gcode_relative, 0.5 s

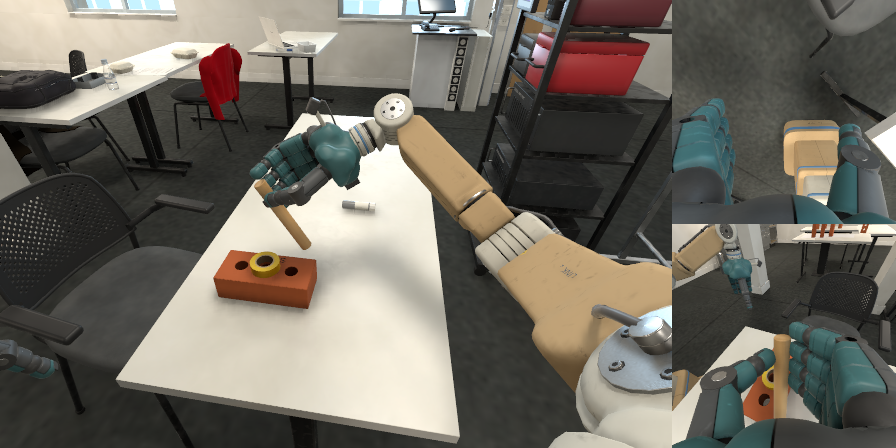R 655 -302 225, 34 82 -46, 91 -40 -6, 17, tips 0 -26 179, 43 17 183, 14 17 183, -14 17 183, -43 17 183. L 651 241 55, -5 0 -100, 0 -100 0, 156, tips 0 97 180, 43 -93 183, 14 -93 183, -14 -93 183, -43 -93 183. Head -36 36. Camera 114 -54 576, 65 -47 -59, -59 -81 0

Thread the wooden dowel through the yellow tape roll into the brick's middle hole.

T1 G91 G1 X-13.1 Y22.8 Z25.7 A16.1 B-9.6 C3.9 S2.7
